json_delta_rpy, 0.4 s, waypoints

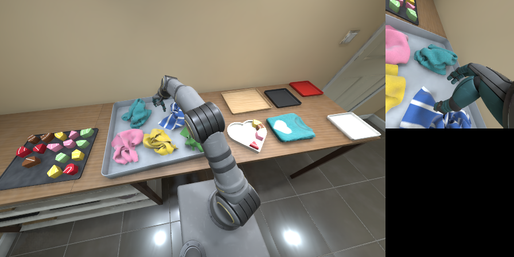R 591 234 168, -1 -1 -100, 76 65 -1, 56, tips 12 5 105, 18 74 106, 3 74 105. Base. Head -10 52. Camera 14 146 677, 61 -11 -79, -17 -98 0

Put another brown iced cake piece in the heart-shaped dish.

{"arm": {"position": {"x": 19.7, "y": 67.6, "z": -0.6}, "rotation": {"roll": 0.5, "pitch": -0.1, "yaw": 17.6}, "grip": 0.71, "thumb": {"thumb_x": 0.0, "thumb_y": -0.3, "thumb_z": 0.0}, "index": {"index_x": -0.7, "index_y": 0.0, "index_z": 0.0}, "middle": {"middle_x": 0.0, "middle_y": 0.2, "middle_z": 0.0}}, "base": {"forward": 0.0, "left": 0.4, "turn_left": 0.0}}
